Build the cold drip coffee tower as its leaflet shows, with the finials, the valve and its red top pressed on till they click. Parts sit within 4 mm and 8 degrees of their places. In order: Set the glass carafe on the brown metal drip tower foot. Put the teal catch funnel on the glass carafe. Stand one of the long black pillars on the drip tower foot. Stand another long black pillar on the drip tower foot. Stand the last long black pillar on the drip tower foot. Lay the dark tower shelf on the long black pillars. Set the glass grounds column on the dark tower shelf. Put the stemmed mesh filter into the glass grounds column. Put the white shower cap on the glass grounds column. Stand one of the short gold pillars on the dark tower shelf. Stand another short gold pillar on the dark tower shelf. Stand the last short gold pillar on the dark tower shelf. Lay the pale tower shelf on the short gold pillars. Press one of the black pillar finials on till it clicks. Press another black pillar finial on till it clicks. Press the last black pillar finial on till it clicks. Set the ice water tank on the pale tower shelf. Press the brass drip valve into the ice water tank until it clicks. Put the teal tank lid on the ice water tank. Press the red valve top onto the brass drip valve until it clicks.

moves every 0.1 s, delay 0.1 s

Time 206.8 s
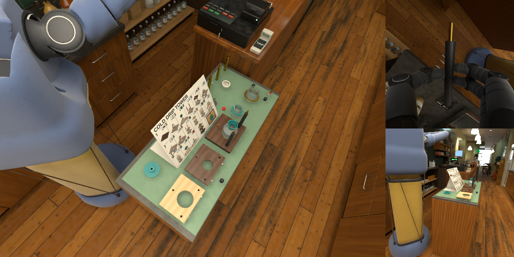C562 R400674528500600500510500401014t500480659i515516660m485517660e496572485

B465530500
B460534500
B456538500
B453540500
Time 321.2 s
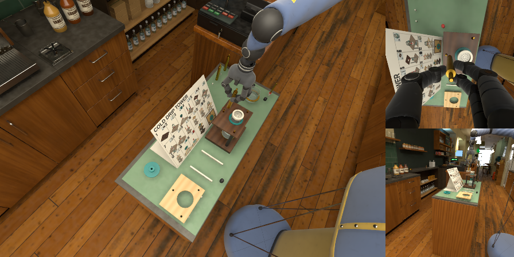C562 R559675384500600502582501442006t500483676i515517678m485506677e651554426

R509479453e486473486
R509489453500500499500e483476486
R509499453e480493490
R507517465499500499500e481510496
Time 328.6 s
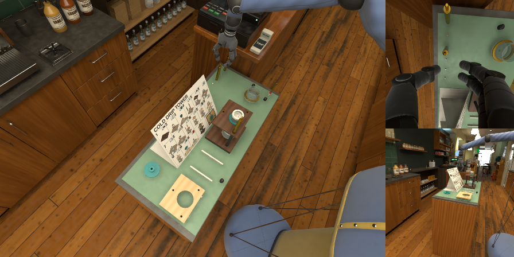C562 R562712481500600499582499443041t500467676i515531678m485531678e651582431

R499503510
hold
hold
R500505498
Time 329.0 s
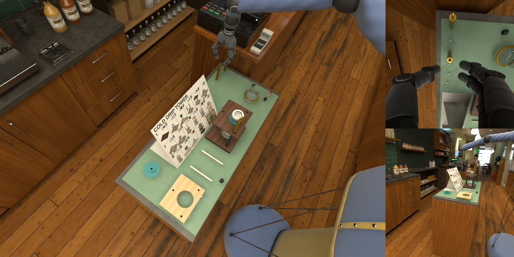C562 R562714485500600500582500443041t500467676i515531678m485531678e648584430

R500514498i500499500
R500520498t500501500
R500522498t500503500i500497500m500497500
R500521498501500501500i500497500m500498500
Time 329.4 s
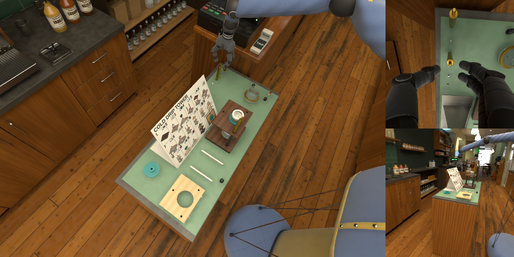C562 R562721485500600500582500443040t500468676i515530678m485531678e646588430

R501520498i500496500m500497500
R501519498t500501500i500498500m500499500
R500519498t500504499i500496499m500497499
R500517498t500500501i500499500m500500501
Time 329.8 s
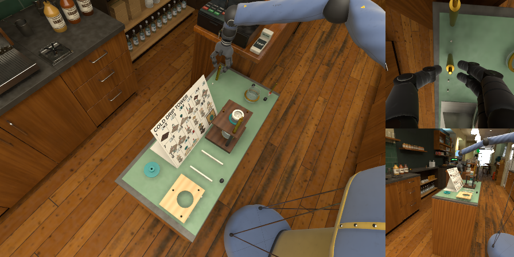C562 R562730486500600500582501443035t500470676i515527678m485528678e645594430

R500513498t500503499i500497499m500498499
R501506498t500502500i500499500m500498500
Ri500498500m500499500
Rt500504499i500497499m500497499
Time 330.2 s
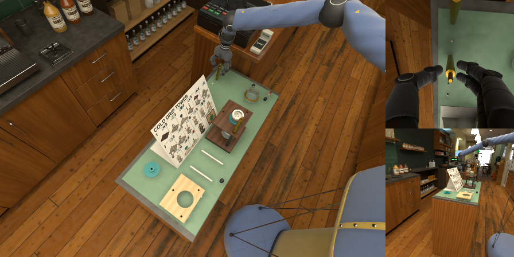C562 R561736485500600500582501443029t500473676i515524678m485526677e643598429

Rt500503501i500496501m500496501
Rt500503501i500496501
Rt500503501i500496501m500497501
Rt500505500i500494500m500495500
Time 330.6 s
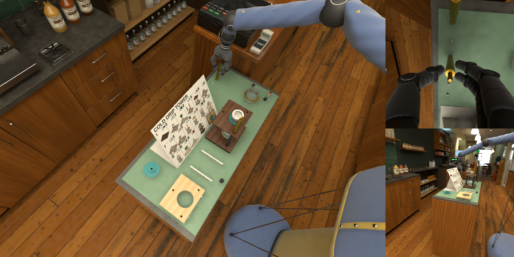C562 R562736485499600501582501443022t500477677i515521679m485523678e643598429

Rt500505500i500494500m500494500
Rt500505500i500494500
Rt500501500i500499500m500495500
Rt500499500i500499499m500494500
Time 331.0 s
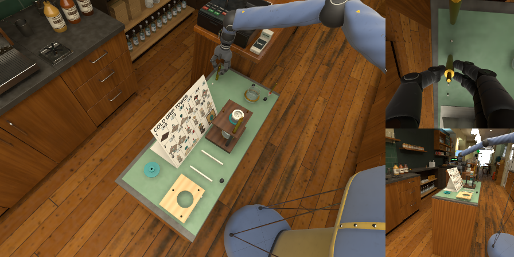C562 R561736485499600501582501443013t500481677i515516679m485517678e643598429

Rm500494500
Rm500494500
Rm500494500
Rt500503499i500498499m500499499
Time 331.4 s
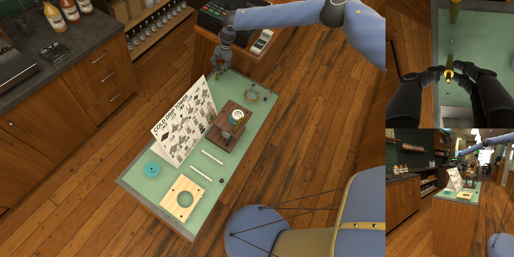C562 R561736485499600501582501443011t500480677i515516678m485511678e643598429

Rt500506498i500496498m500498498
Rt500507497i500495498m500498498
Rt500506498
Rt500504499i500494499
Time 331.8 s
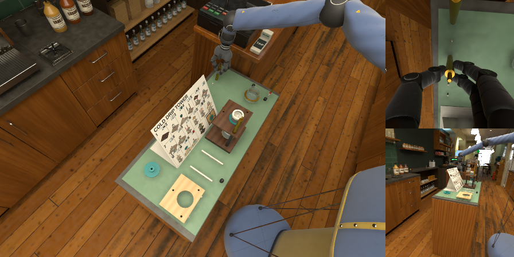C562 R561736485499600501582501443007t500482676i515516678m485508677e643598429

Ri500494498
hold
Rt500504498
R501497499
R501491499
R501484498
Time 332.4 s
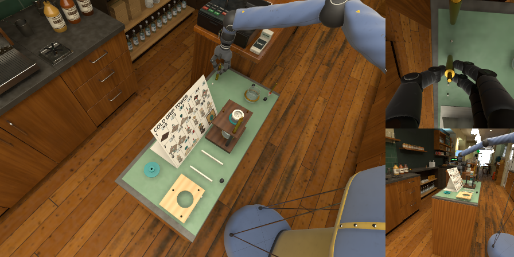C562 R562736486499600501582501443007t500482676i515516678m485507676e643598429

R500480498
R501481498
R501488498
R500495498
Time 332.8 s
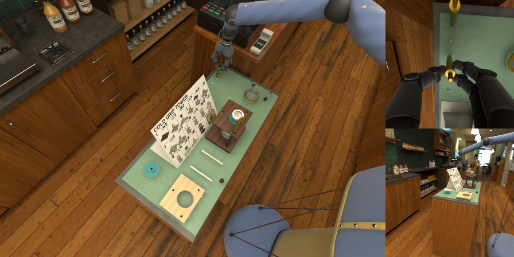C562 R562728486499600501582501443007t500482676i515516678m485507676e646594430

hold
hold
R503494490
R506488480500500499500e505492502
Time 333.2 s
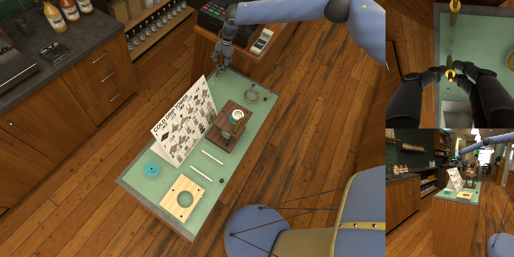C562 R561728485499600501582501443007t500482676i515516678m485507676e645594430

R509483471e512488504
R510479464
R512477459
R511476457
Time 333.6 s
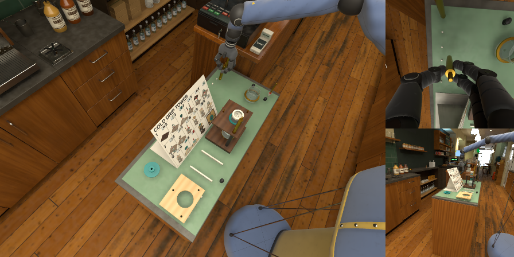C562 R565721472500600501582501443007t500482676i515516678m485507676e655587432

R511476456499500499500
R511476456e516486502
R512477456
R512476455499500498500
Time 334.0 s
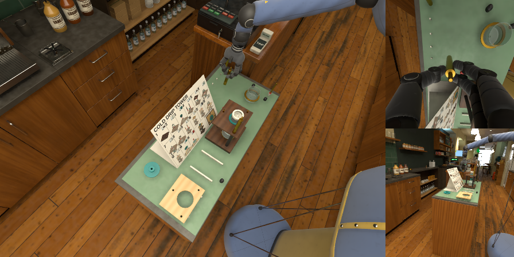C562 R569711453500600501582501443006t500482676i515516678m485507676e666580434

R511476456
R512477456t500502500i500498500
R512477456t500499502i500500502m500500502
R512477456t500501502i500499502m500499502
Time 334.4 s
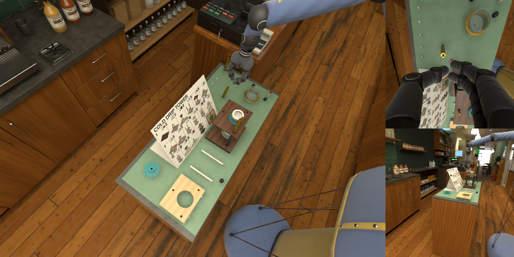C562 R574701434501600502582500443000t500486675i515511677m485507676e673575434

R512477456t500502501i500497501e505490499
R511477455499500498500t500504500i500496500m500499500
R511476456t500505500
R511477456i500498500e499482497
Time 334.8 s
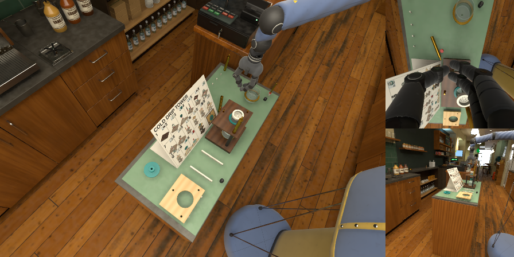C562 R578693417501600502582500443000t500488676i515509678m485507678e677571434

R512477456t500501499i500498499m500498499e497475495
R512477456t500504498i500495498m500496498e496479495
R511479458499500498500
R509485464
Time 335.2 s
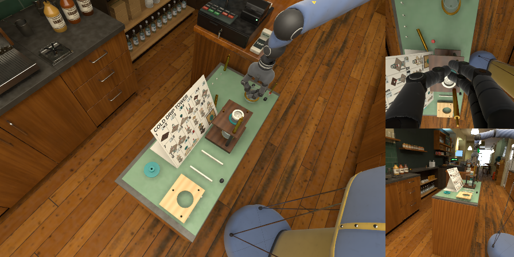C562 R584682396502600502582499443000t500491676i515505677m485505677e676561432

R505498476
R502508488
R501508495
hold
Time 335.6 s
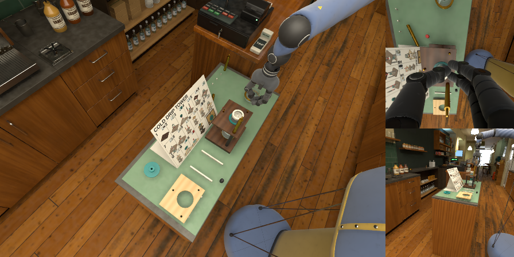C562 R585682387503600501582498442000t500492675i515505677m485505677e673560432

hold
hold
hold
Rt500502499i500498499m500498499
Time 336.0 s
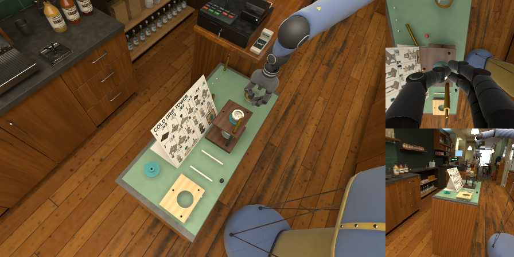C562 R586682387503600501582498442000t500492675i515505677m485505677e673561432

Rt500492503i500510504m500510504
Rt500464510i500530508m500532509
Rt500439508i500557508m500565506
Rt500432499i500569499m500571498
Ri500550496m500551494
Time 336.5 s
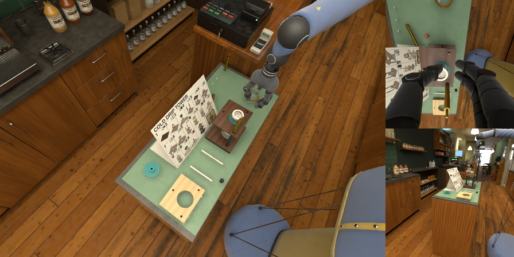C562 R585682387503600501582498442050t500460685i515532685m485534686e673561432

Rt500474493i500530494m500530492
Rt500487496i500517495
hold
R500499500t500500498i500502497m500498499
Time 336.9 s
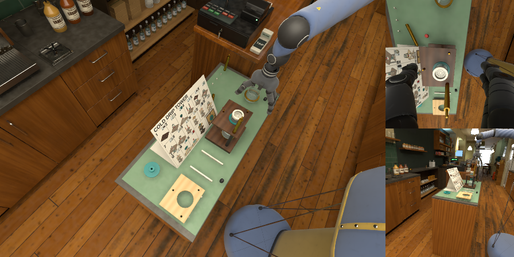C562 R586682387503600501582498442152t500412678i515585681m485588679e673561432

R495500506500498500500t500501500i500500499m500499500
R490501514500496500500t500504501i500498501m500497501
R484503524500495501500t500505500i500495500m500494500
R479504531500493501500t500510499i500489500m500489500e497503500
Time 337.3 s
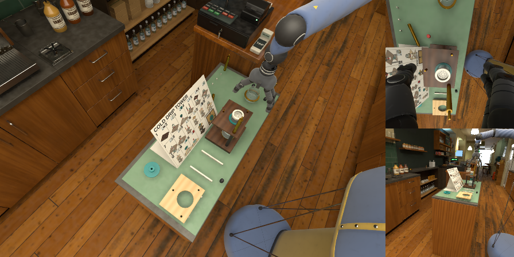C562 R583683391503600500584497445152t500411677i515588678m485588678e672561432

R476505535500492501500t500509498m500490499e492501499
R474504537501492501500t500508499i500491499m500490499e491504500
R474505538501492501500t500507499i500490499m500490499e488503499
R474505537500492502500t500506500i500489500m500488500
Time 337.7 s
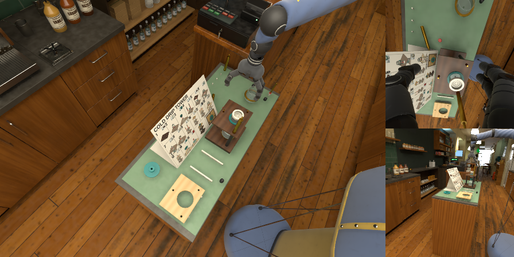C562 R573686407503600500589497455131t500422677i515576679m485575678e669562432

R475505537501491502500t500507500i500489500m500488500
R476506537501491502500t500507500i500488500m500487500
R477509533501492501500t500508500i500489500m500488500
R480513530501492501500t500508500i500488500m500488500e480507497
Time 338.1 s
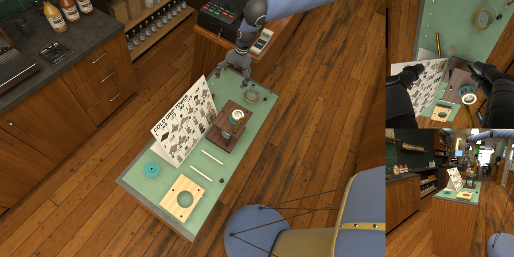C562 R562689425501600499595498468108t500431677i515562678m485560678e662564431

R482520526501493502500t500509500i500488500m500488497e482511498
R484527522501495502500t500509500i500488496m500488492e483518499
R488537516501497501500t500509500i500488490m500487486e481524499
R492547512t500509500i500487483m500488485e481530499
